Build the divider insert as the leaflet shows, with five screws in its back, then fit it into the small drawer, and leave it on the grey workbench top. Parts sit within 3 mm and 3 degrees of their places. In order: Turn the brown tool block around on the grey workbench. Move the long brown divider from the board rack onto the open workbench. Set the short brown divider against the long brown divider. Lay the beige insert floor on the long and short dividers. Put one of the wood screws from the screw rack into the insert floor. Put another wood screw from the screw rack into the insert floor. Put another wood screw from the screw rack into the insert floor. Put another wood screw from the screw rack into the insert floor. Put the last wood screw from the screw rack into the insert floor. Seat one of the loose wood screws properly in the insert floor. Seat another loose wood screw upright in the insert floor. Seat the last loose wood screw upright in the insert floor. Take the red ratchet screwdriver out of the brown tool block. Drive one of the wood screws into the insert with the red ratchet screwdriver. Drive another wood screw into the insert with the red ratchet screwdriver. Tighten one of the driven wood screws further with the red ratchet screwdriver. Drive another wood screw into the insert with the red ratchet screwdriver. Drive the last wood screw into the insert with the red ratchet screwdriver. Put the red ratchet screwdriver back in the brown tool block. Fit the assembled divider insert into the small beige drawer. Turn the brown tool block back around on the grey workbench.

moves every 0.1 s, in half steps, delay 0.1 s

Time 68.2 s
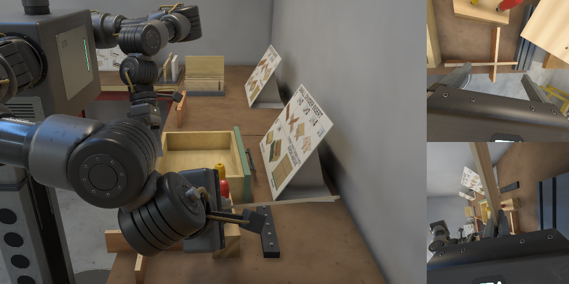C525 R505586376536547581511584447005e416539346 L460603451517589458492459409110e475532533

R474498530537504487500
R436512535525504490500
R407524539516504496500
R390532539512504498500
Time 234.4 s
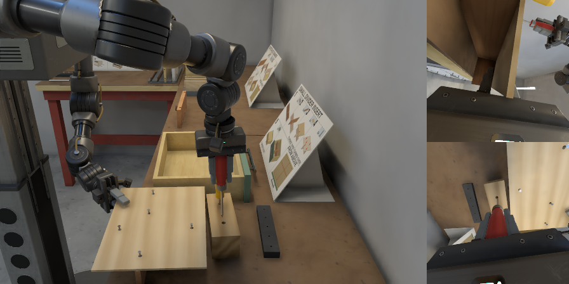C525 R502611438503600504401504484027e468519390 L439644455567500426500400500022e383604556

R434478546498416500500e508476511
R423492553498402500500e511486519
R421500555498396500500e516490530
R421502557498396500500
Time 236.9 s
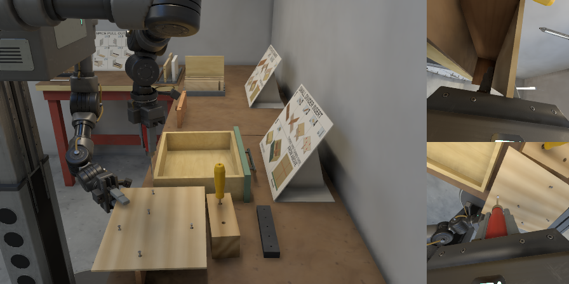C525 R454607472500600500566500425027e480510425 L439644455567500426500400500022e383604557

hold
R502500500 L502500500 B499500500
R508500499 L508500499 B496500500
R514498500 L516500500 B493500500
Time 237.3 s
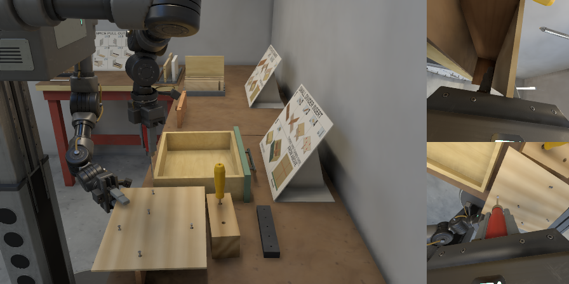C525 R454607472500600500566500425027e479511425 L439644455567500426500400500022e382604557

R520498499 L520500501 B490500500
R522498501 L524500501 B488500500
R524500501 L524500499 B488500499
R522498499 L522498499 B489500499
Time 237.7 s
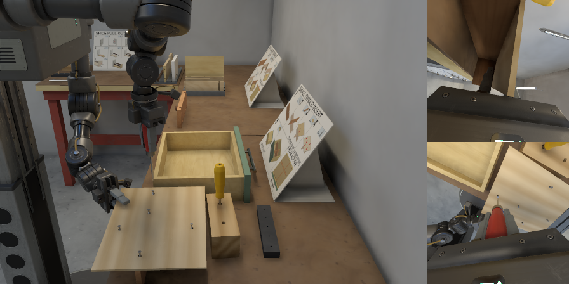C525 R454607472500600500566500425027e476510423 L439644456567500426500400500022e381604556

R518500498 L516500500 B492500500
R512500500 L510500501 B496500500
hold
hold
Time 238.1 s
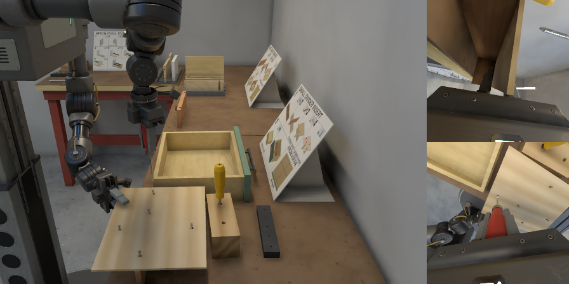C525 R454607472500600500566500425027e472510422 L438644455567500426500400500022e380604556

hold
L500500500
hold
hold
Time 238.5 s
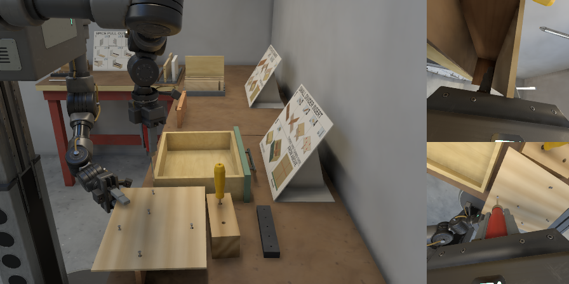C525 R454607472500600500566500425027e472510422 L439644455567500426500400500022e380604556

hold
R500500500500492500500
R502500500500458502500
R504500499498418502500
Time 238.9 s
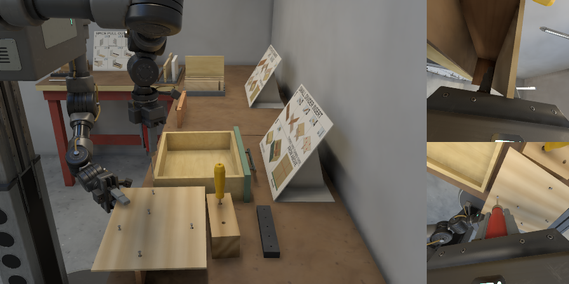C525 R454607472500600500569500428027e472510422 L439644455567500426500400500022e380604556

R504500499498394502500
R502498500500388500500
R502498500500388500500e501488506
R500500500500388500500
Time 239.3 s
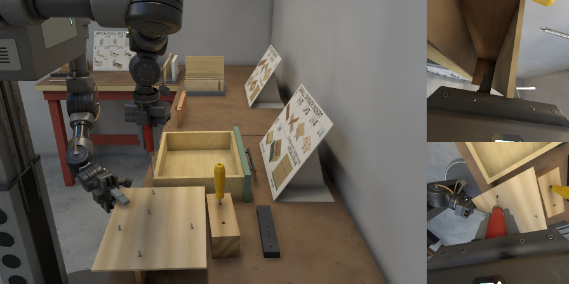C525 R455607472500600499599500490027e472509422 L439644455567500426500400500022e380604556

R500502502500390500500
R498504502500390500500e501496506
R500506502500388500500
R500508502500388500500
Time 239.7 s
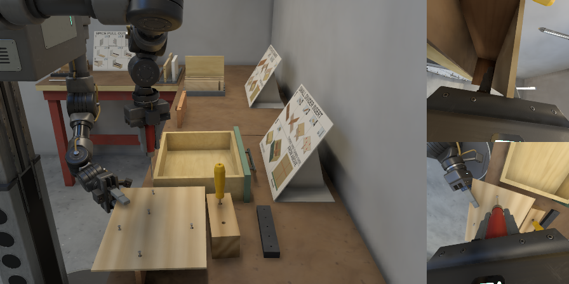C525 R455608472501600499579500562027e472508423 L439644455567500426500400500022e380605556

R498506502500388502500e501496506
R498506500500396502500
R500502500500432500500
R498502500500472500500
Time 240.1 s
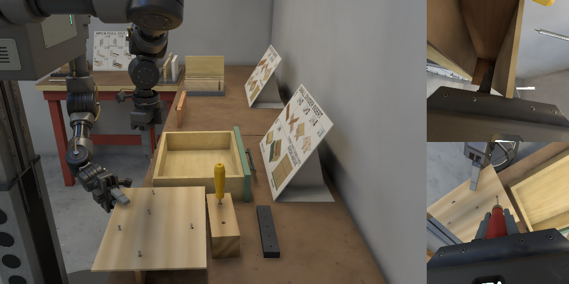C525 R455609472501600500517500598027e473507424 L439644455567500426500400500022e380604556

R498500500500494500500
hold
hold
R500514498502478500500
R501528494502460498500
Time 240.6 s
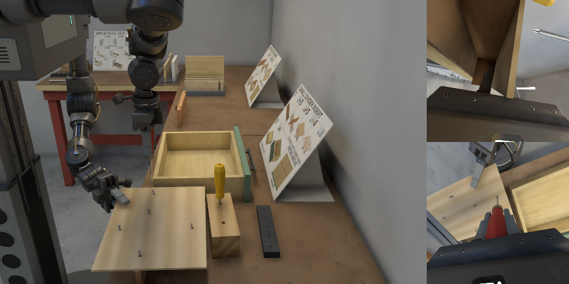C525 R454609472501600500511500599027e473508424 L439644455567500426500400500022e380604556

R501530494500466498500
R500520498500494500500
R498510502500546500500
R498508500500596500500e500512500
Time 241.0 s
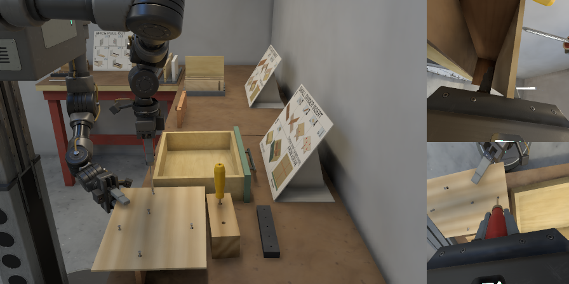C525 R455614471501600500494500600027e472511424 L439644455567500426500400500022e380604556

R498508498500624500500e500512500
R497508496502630502500
R498508498502630502500
R498506500502630502500
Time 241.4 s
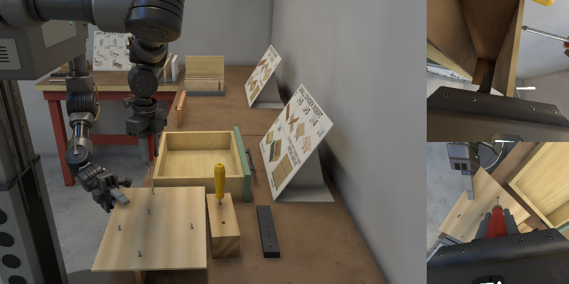C525 R454614471502600499563500578027e472513423 L439644455567500426500400500022e380604556

R498504500500630500500
R498506502500634500500e499514496
R498506502500632500500
R500506502502632500500
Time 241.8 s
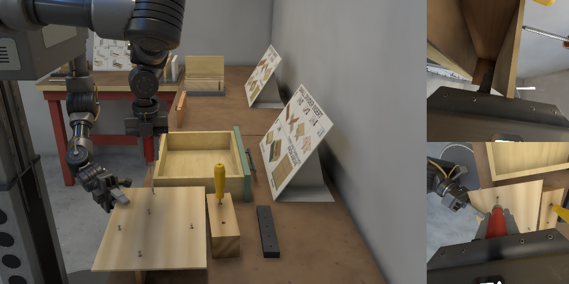C525 R454615471500600499600500500027e472516422 L439644455567500426500400500022e380604556

R502506502502630500500
R502506502502632500500e497514490
R500506502500632500500
R500506502500632500500
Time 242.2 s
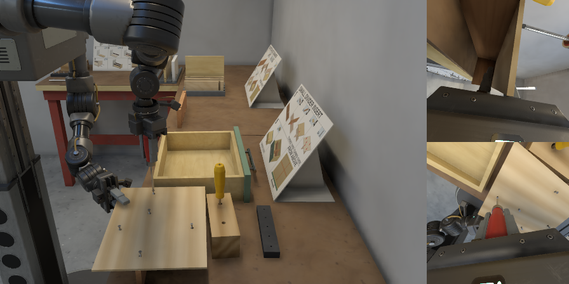C525 R454615471499600499554500416027e472519420 L439644455567500426500400500022e380604556

R501508504500632500500
R502508502500632500500
R500508502500630500500e500500502
R500508502500632500500e503488506
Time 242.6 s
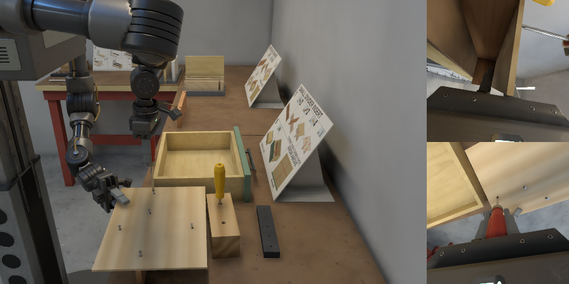C525 R454615472498600500479500402027e471522419 L439644455567500426500400500022e380604556

R502508502500630500500e501498504
R504508499500632500500e497510496
R504508499500632500500
R504510497500632500500
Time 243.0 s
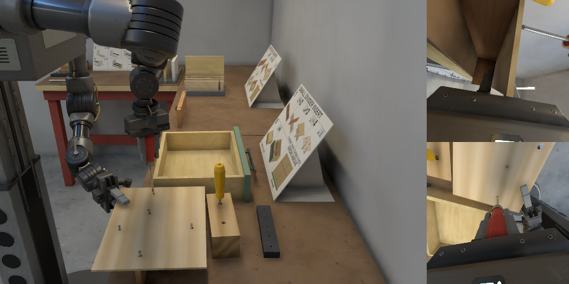C525 R454615472499600501410500456027e471520419 L439644456567500426500400500022e380604556

R502508498500632500500e501502504
R502508498500630500500e503490508
R504508497500632500500e501496508
R504508497500622502500e498508500
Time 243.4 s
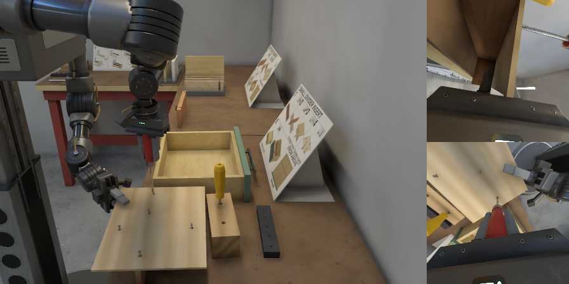C525 R454615472501600502410500543027e471520419 L439644455567500426500400500022e380604556

R502508498500582502500e498512498
R502508498500536500500
hold
R500508498500502500500
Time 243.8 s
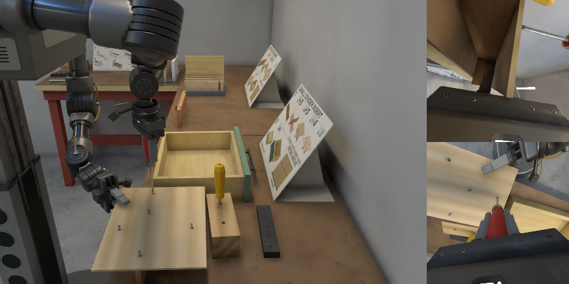C525 R454615472501600501448500585027e471521419 L439644455567500426500400500022e380604556

hold
R500506500500474500500
R500506502500426500500
R498506502500386500500
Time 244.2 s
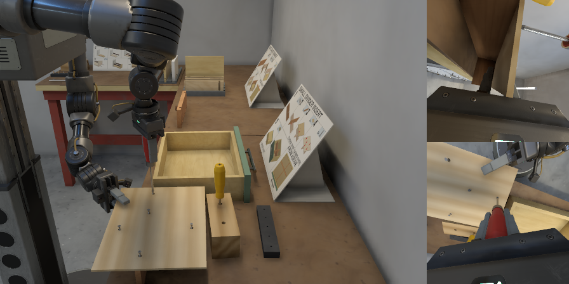C525 R454615472501600501444500583027e471521419 L439644455567500426500400500022e380604556

R496506503500370500500e503492504
R496506503500368500500
R498506500500366500500
R498504498500366500500e501492506
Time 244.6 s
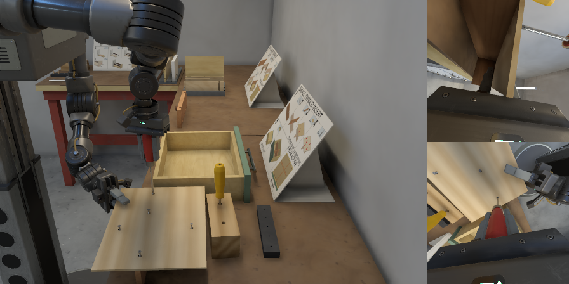C525 R454615472500600501400500506027e472518421 L439644455567500426500400500022e380604556

R498504498502368500500
R500504498500368500500e503488506
R500506498500366500500
R500506498500366500500e502490512
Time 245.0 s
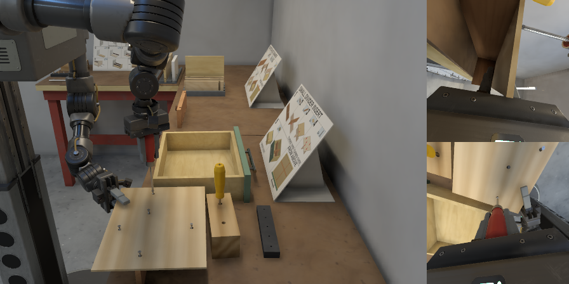C525 R453615472499600501425500434027e472517421 L439644455567500426500400500022e380604556

R500506498500368500500
R502506498500368500500e504486512
R501506496502368500500
R502506498502366500500
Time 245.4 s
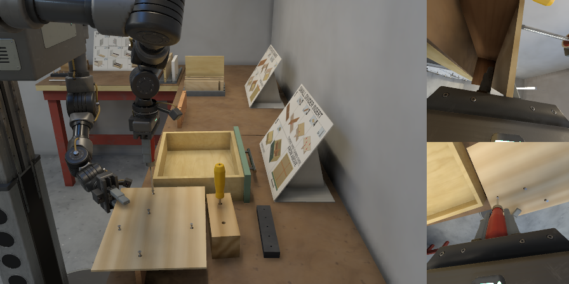C525 R453615472498600499505500400027e472514424 L439644455567500426500400500022e380604556

R502506498502366498500e501490510
R504506499502368498500
R506506499502368500500
R506506501500368500500e501488510
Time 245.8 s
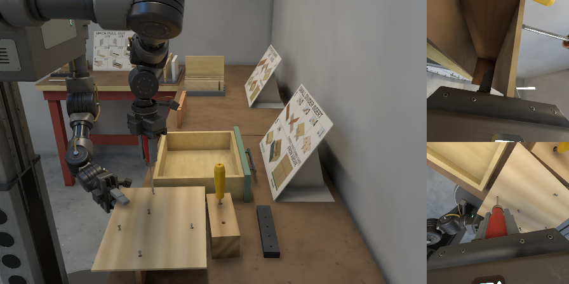C525 R453615471500600499588500452027e473510426 L439644455567500426500400500022e380605556

R504506501502368500500
R502506502502368500500
R503506504502368500500
R503506504502368500500e501508496
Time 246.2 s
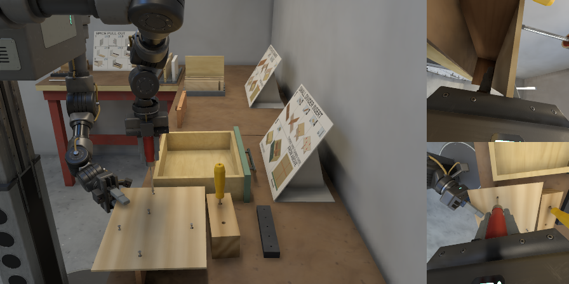C525 R454615471501600498593500538027e473508428 L439644455567500426500400500022e380604556

R503508504502366500500
R503508504502368500500
R501508504502368500500
R501508504502422500500
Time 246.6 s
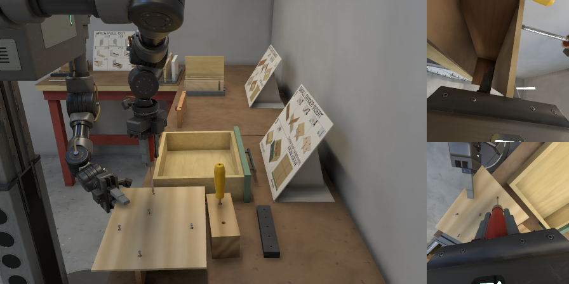C525 R454615471502600499538500592027e473508428 L439644455567500426500400500022e380604556

R500508502500518500500
R500508500502594502500
R500508500502624502500
R500508500502628500500
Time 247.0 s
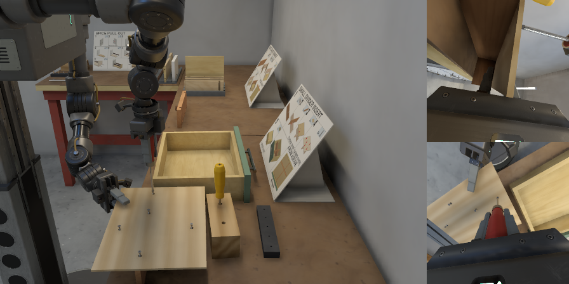C525 R454615472502600499544500590027e473509427 L439644455567500426500400500022e380604556

R498508500502632500500e501518490
R498508500502632500500e499518490
R498508502502632500500e500518486
R498508502502632500500e498520488
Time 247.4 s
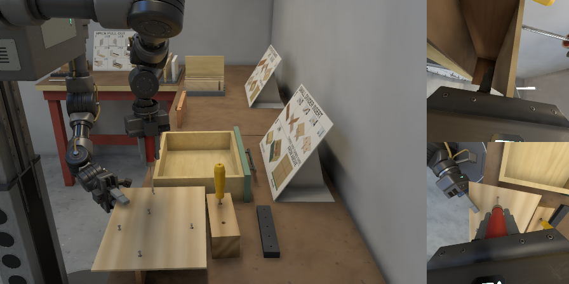C525 R454615471501600498594500533027e473511426 L439644455567500426500400500022e380604556

R500508502502632500500e498518486
R500508502502630500500
R500510502502632498500
R499510504502632498500
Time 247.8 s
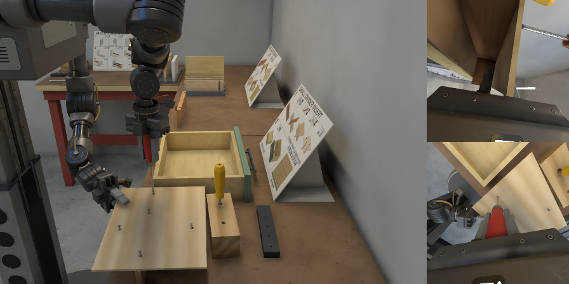C525 R454615471499600498585500448027e472514424 L439644455567500426500400500022e380604556

R501512504502632500500
R503510504502630500500e497518490
R505510503502630500500
R503510504502632500500
